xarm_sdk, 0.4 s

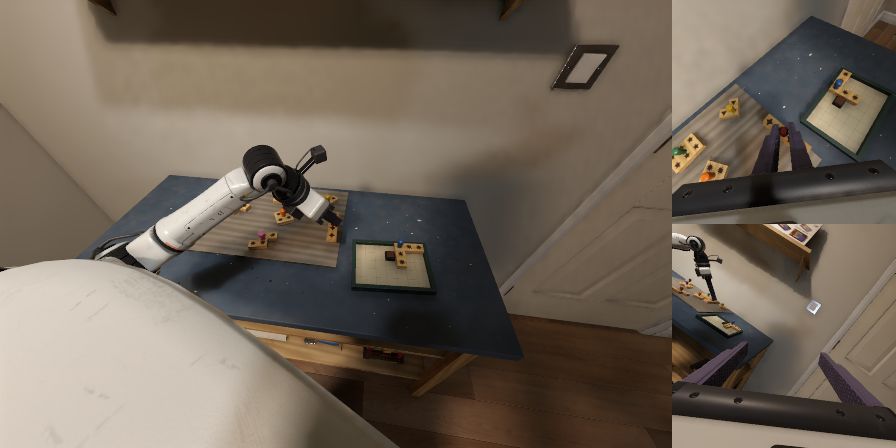R 314 -398 244, 81 58 -7, 56 -72 40, 128. L 504 287 98, 55 -15 -82, -27 -96 0, 16. Base. Head 33 46. Camera 138 44 526, 59 38 -71, 54 -84 0
right.set_servo_cartesian([313.9, -397.9, 243.6, 99.8, -65.8, 116.9])
right.set_gripper_position(850)
left.set_servo_cartesian([503.8, 287.4, 97.9, -179.9, -35.0, -15.7])
left.set_gripper_position(103)
base.move(0.0, 0.0, 0.0)
head.move(32.7, 45.5)

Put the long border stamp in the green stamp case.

right.set_servo_cartesian([313.9, -397.9, 243.6, 99.8, -65.8, 116.7])
left.set_servo_cartesian([509.7, 271.0, 99.5, -179.9, -35.0, -32.3])
left.set_gripper_position(0)
